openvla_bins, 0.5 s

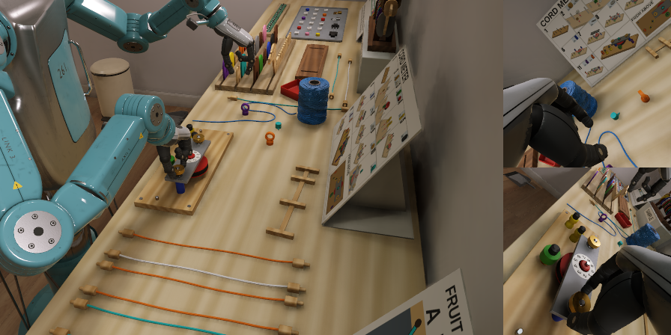R -167 0 948, 1 81 59, 42 -54 73, 17, tips 14 24 125, 15 68 125, 6 44 69. L -33 -272 1165, 1 81 59, -99 -6 11, 17, tips 15 -25 124, 15 -69 126, 7 -44 74. Base. Camera 643, -1 -81 -59

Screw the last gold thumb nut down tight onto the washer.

128 128 128 128 128 128 6 118 138 128 139 118 127 128 128 128 128 128 128 128 128 128 43 128 128 128 128 128 128 128 128 128 128 128 128
